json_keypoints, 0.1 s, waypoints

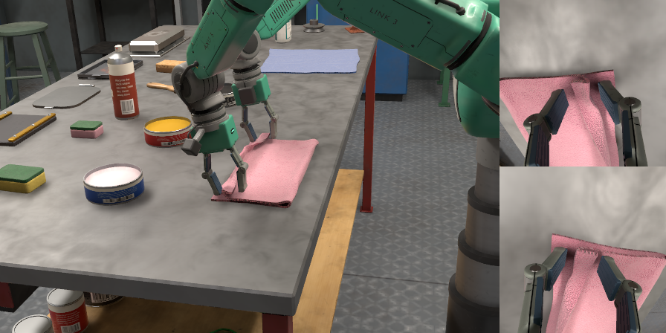R 516 -114 26, -21 -1 -98, -98 -2 21, 38. L 510 169 25, -21 0 -98, 98 2 -21, 38. Base. Camera 161 1193 533, 26 -88 -40, -96 -27 -5
{"right": {"points": [541.4, -113.2, 143.3, 544.8, -113.5, 19.9, 488.1, -114.7, 32.0]}, "left": {"points": [535.2, 169.2, 142.6, 538.0, 169.4, 19.2, 481.5, 168.1, 31.5]}, "base": [0.0, 0.0, 0.000]}

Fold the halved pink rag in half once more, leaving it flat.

{"right": {"points": [541.5, -113.1, 142.7, 545.3, -113.4, 19.2, 487.5, -114.6, 31.6]}, "left": {"points": [534.8, 169.1, 142.9, 538.0, 169.4, 19.5, 481.5, 168.1, 31.6]}, "base": [0.0, 0.5, 0.000]}
